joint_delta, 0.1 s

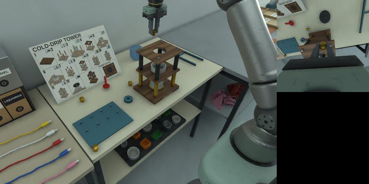R joints 10 38 4 61 -2 81 -1, 659 -83 305, 0 1 -100, -10 -99 -1, 24. Torso joints 519. Base. Camera 30 561 690, 57 -49 -66, -65 -76 1

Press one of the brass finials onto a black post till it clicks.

R521471490554503477503489
